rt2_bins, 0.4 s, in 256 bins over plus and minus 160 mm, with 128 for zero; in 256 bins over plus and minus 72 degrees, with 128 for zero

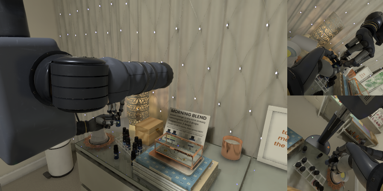R 444 44 206, 1 0 -100, -100 5 -1, 14, tips 13 31 124, 24 59 125, 6 60 125, -10 40 59, -21 40 53. L 442 52 171, 44 -90 -2, -90 -44 -1, 18, tips 16 -30 124, 24 -63 126, 6 -63 125, -10 -43 56, -22 -42 51. Base. Camera -145 -527 545, 78 55 -28, 57 -82 -1

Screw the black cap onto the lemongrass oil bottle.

0 129 128 127 128 128 54 255 130 133 126 127 126 127 128 126 127 129 129 128 128 128 127 128 128 128 128 128 128 247 128 128 128 128 129 127 128 128 128 128 128 128 128 128 128 128 128 128
